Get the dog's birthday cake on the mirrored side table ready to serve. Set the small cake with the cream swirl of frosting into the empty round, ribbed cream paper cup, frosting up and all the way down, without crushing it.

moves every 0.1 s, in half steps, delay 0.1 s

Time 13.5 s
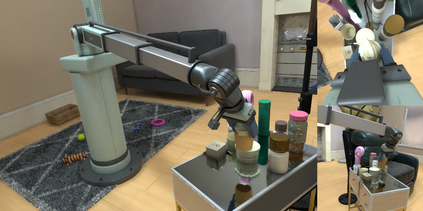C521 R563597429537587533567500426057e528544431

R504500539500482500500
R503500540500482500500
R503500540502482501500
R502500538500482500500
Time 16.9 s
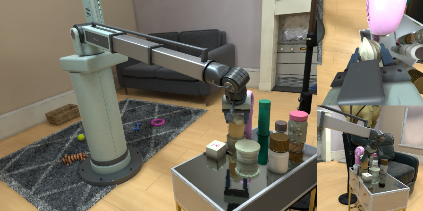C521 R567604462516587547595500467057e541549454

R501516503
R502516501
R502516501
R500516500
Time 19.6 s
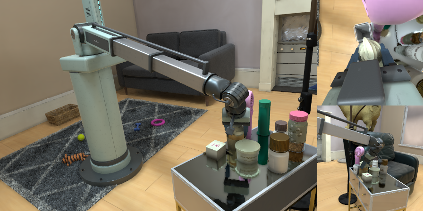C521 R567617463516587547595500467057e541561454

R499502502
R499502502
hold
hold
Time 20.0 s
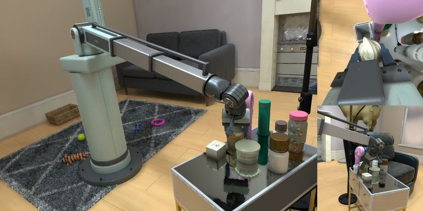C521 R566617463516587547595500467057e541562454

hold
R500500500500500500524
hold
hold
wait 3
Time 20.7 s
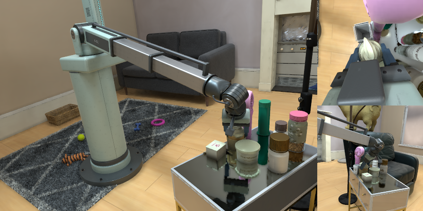C521 R566617463516587547595500467067e541562454

hold
hold
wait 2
R499496497500500500513
R498492495
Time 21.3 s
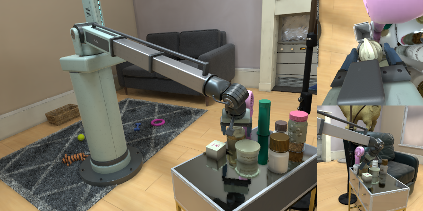C521 R566617463516587547595500467081e541562454

R498484492
R495478488
R494472485
R493468484
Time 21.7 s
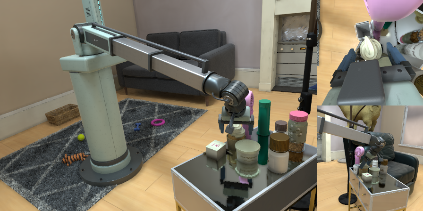C521 R566613461516587547595500467094e541559453

R492464482
R491460479
R489460478
R486458476
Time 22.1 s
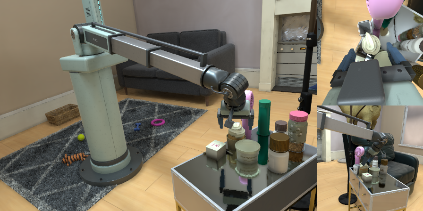C521 R564606457516587547595500467094e539552449

R484458475
R483458477
R479458479
R477458480
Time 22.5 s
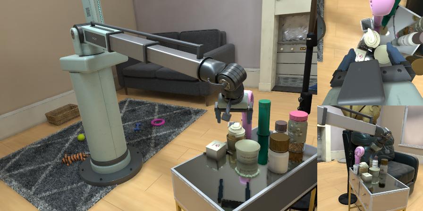C521 R560597452516587547595500467094e536544445

R474462481
R471468482
R468470484
R467474489
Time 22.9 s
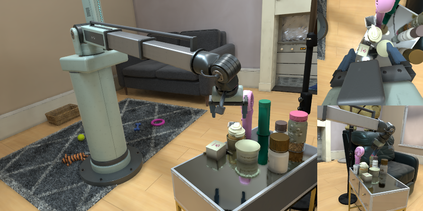C521 R555589448516587547595500467094e531537441

R466476491
R470482492
R471486495
R474490497
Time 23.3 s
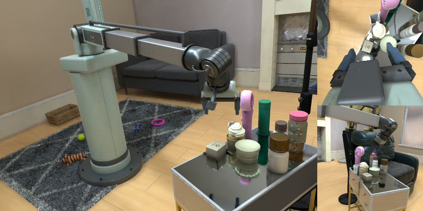C521 R548584446516587547595500467094e525532440

R480492498
R489496499
R496498500
hold
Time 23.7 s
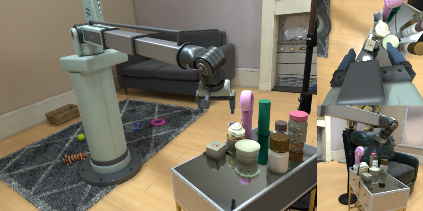C521 R544583446516587547595500467094e521531439

hold
hold
hold
hold
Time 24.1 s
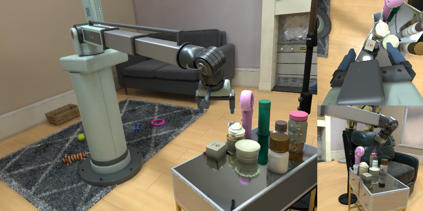C521 R544583446516587547595500467094e521531439

hold
hold
hold
hold
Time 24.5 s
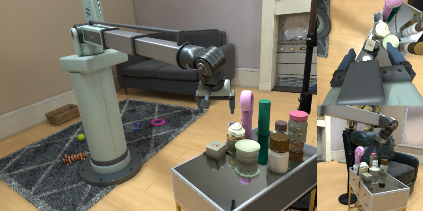C521 R544583446516587547595500467094e521531439

done
